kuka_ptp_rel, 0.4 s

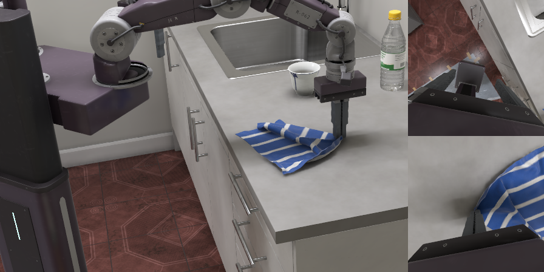R joints 63 67 51 0 62 71, 292 -648 18, 0 0 -100, -72 69 0, 2. L joints -36 24 110 0 47 36, 344 -24 128, 0 0 -100, 0 -100 0, 110. Torso joints 733. Camera -1067 -1239 787, 72 53 -46, 55 -83 -9

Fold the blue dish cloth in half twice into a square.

R: PTP_REL {A1 0.14, A2 -0.51, A3 0.44, A4 0.00, A5 0.12, A6 -1.13}
R: GRIP(0.6)
L: PTP_REL {A1 -0.04, A2 0.04, A3 -0.06, A4 -0.01, A5 0.03, A6 0.04}
